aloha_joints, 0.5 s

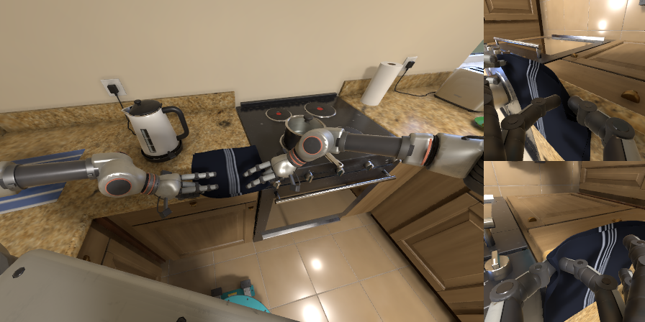R joints 92 30 -108 96 -69 46 117, 505 9 940, -4 53 -85, -46 74 49, 0, tips 0 -17 144, 23 77 145, 0 0 143, -23 77 145. L joints 87 86 -110 132 -96 28 153, 403 231 944, 40 -59 -70, -19 69 -69, 8, tips 0 14 144, 23 -94 136, 0 -12 146, -23 -95 136. Torso joints 697. Base. Head 12 46. Camera 129 17 1428, 68 14 -72, 21 -98 0
[1.515, 1.496, -1.922, 2.310, -1.683, 0.489, 2.668, 0.06, 0.000, 0.014, 0.144, 0.023, -0.094, 0.136, 0.000, -0.012, 0.146, -0.023, -0.095, 0.136, 1.602, 0.519, -1.892, 1.669, -1.204, 0.796, 2.034, 0.00, 0.000, -0.017, 0.144, 0.023, 0.077, 0.145, 0.000, 0.000, 0.143, -0.023, 0.077, 0.145, 0.697, 0.000, 0.000, 0.000, 0.209, 0.803]

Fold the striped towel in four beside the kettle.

[1.509, 1.485, -1.918, 2.273, -1.631, 0.484, 2.610, 0.07, 0.000, 0.013, 0.145, 0.023, -0.103, 0.129, 0.000, -0.012, 0.147, -0.023, -0.103, 0.129, 1.603, 0.519, -1.893, 1.670, -1.204, 0.795, 2.034, 0.00, 0.000, -0.005, 0.139, 0.023, 0.078, 0.145, 0.000, -0.015, 0.135, -0.023, 0.078, 0.145, 0.697, 0.000, 0.000, 0.000, 0.209, 0.803]
